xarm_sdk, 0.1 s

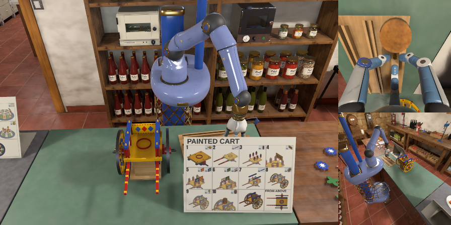R 448 269 66, 0 0 -100, 91 -41 0, 23, tips 0 -20 147, 17 10 146, -17 10 147. Base. Camera 1361 -47 937, -80 1 -60, 3 100 -2
arm.set_servo_cartesian([448.1, 268.8, 66.3, 179.9, 0.0, 65.9])
arm.set_gripper_position(140)
arm.move_thumb(0.0, -19.9, 146.9)
arm.move_index(17.2, 9.6, 146.4)
arm.move_middle(-16.8, 10.0, 146.9)
base.move(0.0, 0.0, 0.0)

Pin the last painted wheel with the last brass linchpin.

arm.set_servo_cartesian([448.7, 268.8, 52.6, 179.9, 0.0, 65.9])
arm.set_gripper_position(141)
arm.move_thumb(0.0, -20.0, 146.9)
arm.move_index(17.3, 9.7, 146.4)
arm.move_middle(-16.9, 10.0, 146.9)
base.move(0.0, 0.2, 0.0)
